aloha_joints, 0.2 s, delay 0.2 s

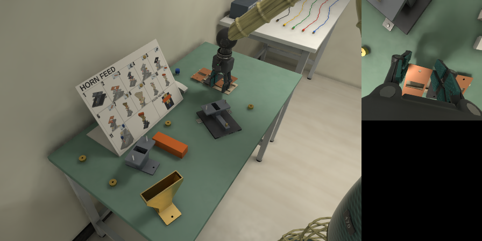R joints 163 37 -24 109 -35 -44 -68, 568 -629 64, 1 1 -100, 85 -53 0, 57. Torso joints 455. Base. Camera 597 354 781, 11 -70 -70, -99 -17 1
[2.843, 0.645, -0.422, 1.894, -0.611, -0.760, -1.188, 0.51, 0.455, 0.000, 0.000, 0.000]

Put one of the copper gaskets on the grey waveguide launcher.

[2.804, 0.476, -0.331, 1.916, -0.430, -0.779, -0.899, 0.42, 0.455, 0.000, 0.000, -0.001]
